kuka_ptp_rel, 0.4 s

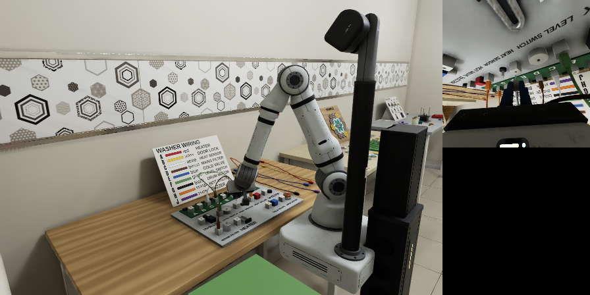R joints -42 18 143 -87 42 152, 431 135 899, 61 -35 -71, 50 86 0, 12. Torso joints 455. Base. Camera -384 958 1415, 72 -65 -25, -68 -73 -3

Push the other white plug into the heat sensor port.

PTP_REL {A1 0.23, A2 0.28, A3 -0.06, A4 -0.44, A5 -0.09, A6 0.30}
GRIP(0.0)
